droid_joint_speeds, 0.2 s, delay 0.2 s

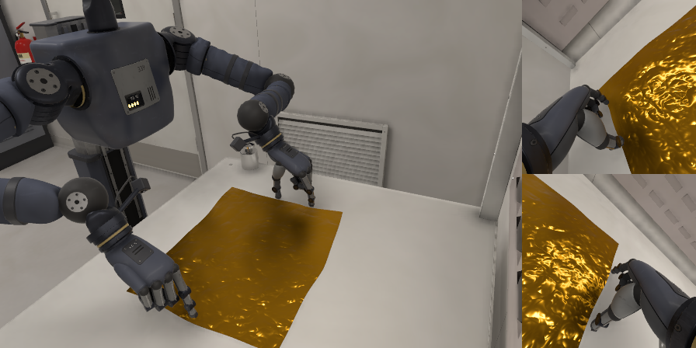R joints 38 82 -53 121 -131 53 -132, 477 -358 879, 1 0 -100, 100 3 1, 72, tips 15 -12 123, 15 105 124, 6 44 74, -9 40 66, -21 38 60. L joints 63 24 -76 106 30 -89 75, 541 30 874, 1 0 -100, -100 0 -1, 49, tips 15 -3 124, 15 -91 126, 6 -43 74, -10 -40 66, -22 -39 60. Torso joints 669. Camera 884 -657 1381, -46 74 -49, 87 49 -8

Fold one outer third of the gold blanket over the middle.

[0.00, 0.00, 0.00, 0.00, 0.00, 0.00, 0.00, 0.25, 0.000, 0.000, 0.000, 0.000, 0.000, 0.000, 0.000, 0.000, 0.000, 0.000, 0.000, 0.000, 0.000, 0.000, 0.000, 0.00, 0.00, 0.00, 0.00, 0.00, 0.00, 0.00, 0.52, 0.000, 0.064, -0.002, -0.001, -0.054, -0.005, 0.000, 0.000, 0.006, -0.002, 0.000, 0.008, -0.004, 0.005, 0.006, 0.000]
